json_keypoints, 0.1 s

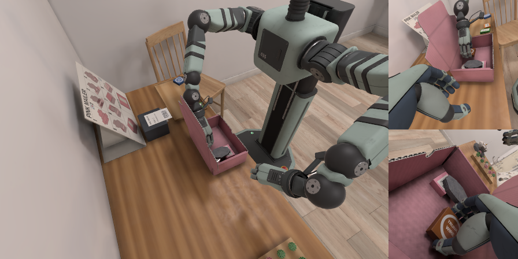R 483 93 833, -1 0 -100, 2 100 0, 49, tips 12 8 105, 18 69 105, 3 69 105, -11 69 102. L 432 391 972, -33 -27 -91, -63 78 0, 31, tips 13 -18 104, 18 -60 105, 3 -61 105, -10 -62 102. Base. Camera 724 565 1528, -24 -60 -76, -90 43 -6
{"right": {"points": [484.4, 92.9, 953.4, 482.8, 58.6, 833.3, 483.9, 127.6, 833.4], "thumb": [12.3, 7.5, 104.6], "index": [17.5, 69.2, 105.0], "middle": [2.9, 69.0, 105.0], "ring": [-10.7, 68.6, 102.3]}, "left": {"points": [470.9, 422.8, 1080.7, 415.7, 410.3, 971.9, 447.6, 371.0, 972.0], "thumb": [12.5, -17.6, 104.4], "index": [17.6, -60.5, 105.3], "middle": [3.3, -61.2, 105.1], "ring": [-10.3, -61.9, 102.1]}, "base": [0.0, 0.0, 0.000]}

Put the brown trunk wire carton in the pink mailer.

{"right": {"points": [484.8, 92.1, 941.9, 483.9, 65.4, 821.9, 484.8, 119.4, 822.0], "thumb": [11.8, 17.0, 104.1], "index": [17.5, 63.7, 105.0], "middle": [2.9, 66.6, 105.0], "ring": [-10.6, 66.8, 102.3]}, "left": {"points": [470.5, 423.4, 1080.5, 415.2, 411.0, 971.7, 447.3, 371.4, 971.8], "thumb": [12.6, -17.2, 104.5], "index": [17.6, -60.7, 105.3], "middle": [3.3, -61.3, 105.2], "ring": [-10.3, -62.3, 102.1]}}
